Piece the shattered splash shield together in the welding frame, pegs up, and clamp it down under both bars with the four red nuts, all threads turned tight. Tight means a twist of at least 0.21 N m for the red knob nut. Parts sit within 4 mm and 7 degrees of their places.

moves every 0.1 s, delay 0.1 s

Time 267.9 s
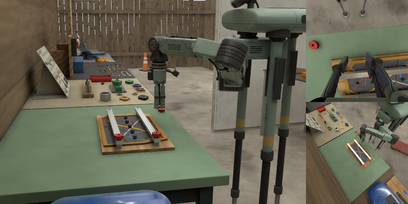C513 R506587624500600499517499402048e564531555

R502500557501459501500e447502524
R502501554501462500500e450499528
R501505542501470500500e461502524
R500509530501479500500e471507517
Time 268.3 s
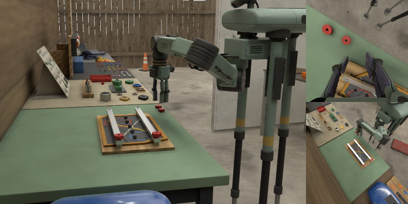C513 R507588649500600499571499429048e541531565

R500512516501488500500e483510508
R500513505
R500509501
hold
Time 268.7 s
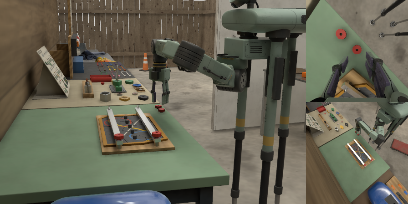C513 R508593657500600499584499445048e532533570

hold
hold
R503507504
R506514509
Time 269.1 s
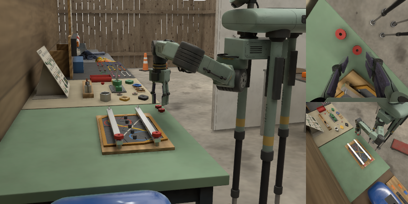C513 R508594657500600500583500445048e532534570

R505517509
R504519507
R503518503
R501513501
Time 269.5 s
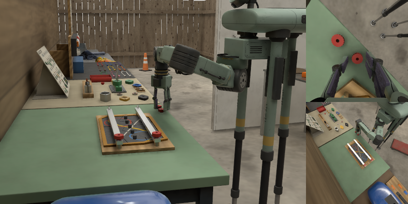C513 R510602661500600499583499445048e528536573

R500507500
hold
hold
R500501500500500500490
R500501500500500500490
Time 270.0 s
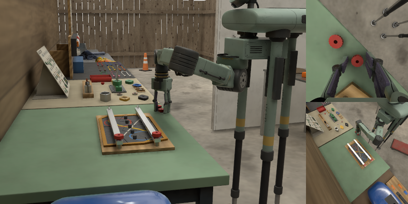C513 R510604661500600500583500445048e528537572

R500501500500500500490
R500502500500500500477
hold
hold
